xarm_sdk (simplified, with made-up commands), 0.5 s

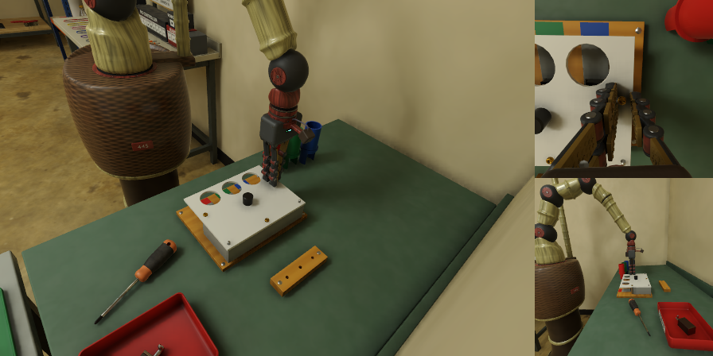R 506 305 84, -1 0 -100, -35 94 0, 15. Base. Camera 1033 9 581, -68 36 -64, 40 91 9
arm.set_servo_cartesian([505.7, 305.2, 83.7, -179.9, -0.4, -159.8])
arm.set_gripper_position(99)
base.move(0.0, 0.0, 0.0)

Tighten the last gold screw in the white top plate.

arm.set_servo_cartesian([505.9, 305.2, 83.6, -179.9, -0.4, -159.9])
arm.set_gripper_position(48)
base.move(-0.1, -0.1, 0.0)
